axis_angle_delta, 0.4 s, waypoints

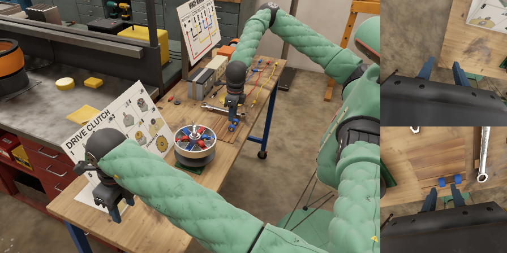R 545 70 83, 0 0 -100, 1 -100 0, 34. L 612 724 197, 0 0 -100, 0 -100 0, 46. Base. Camera 253 1045 807, 36 -70 -61, -90 -44 -2

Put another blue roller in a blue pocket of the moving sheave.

right position: 0.0 0.4 -2.9; rotation: -0.07 0.06 -1.00 0.5
left position: 0.0 0.0 0.0
base: 0.0 0.0 0.0
